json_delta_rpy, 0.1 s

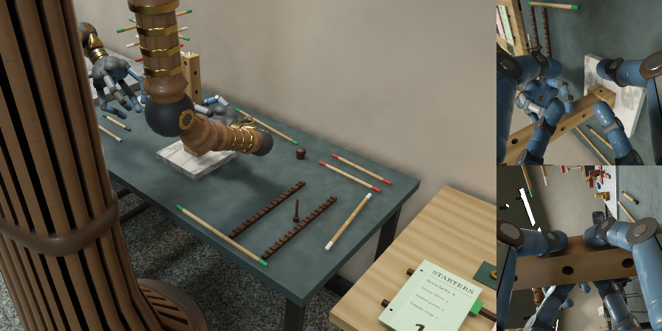R 478 11 946, 17 99 0, -80 14 -58, 44, tips 0 -31 176, 29 -9 175, -2 32 176, -30 14 175. L 339 150 985, -13 -76 -64, -62 57 -54, 60, tips 0 40 179, 40 0 179, 0 -39 179, -40 0 179. Camera -573 -856 1657, 70 44 -56, 53 -84 1

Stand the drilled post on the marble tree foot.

{"right": {"grip": 0.24}}
